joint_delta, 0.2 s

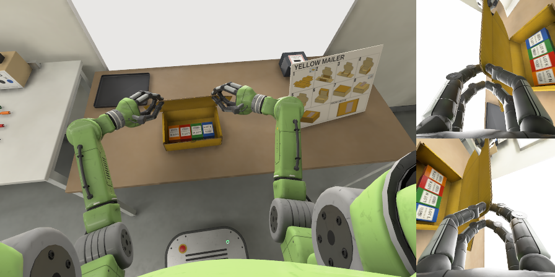R joints 15 -28 69 60 89 -81 -28, 591 -110 979, 63 71 -31, 44 0 90, 0, tips 19 -5 144, 18 7 145, -18 5 146, -18 -4 146. L joints 14 -28 67 63 87 -80 -26, 590 108 979, 64 -70 -32, -45 -1 -89, 0, tips 19 5 145, 18 -7 147, -18 -5 145, -18 4 146. Torso joints 705. Base. Camera 98 -9 1535, 49 -7 -87, -13 -99 0

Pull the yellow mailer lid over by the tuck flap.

R502500503502500496503500t499523485i502458465m500458465r500542466 L499502503501499498504500t499472482i502546461m500540467r500459466 B500500500
